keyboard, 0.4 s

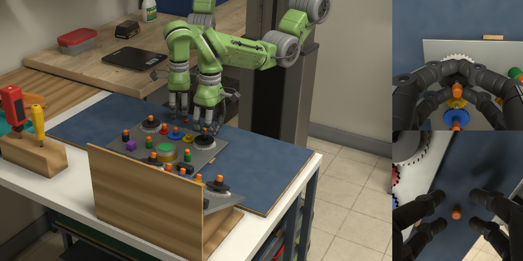R -57 745 1397, 0 100 0, 7 0 100, 25, tips 18 -20 147, 18 21 147, -18 21 147, -18 -21 147. L 33 712 1231, 0 100 0, -53 0 -85, 0, tips 19 6 145, 18 -6 145, -18 -12 147, -18 12 146. Base. Camera 793, 0 50 86, 100 1 0

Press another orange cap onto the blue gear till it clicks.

R> d1 f1 s1
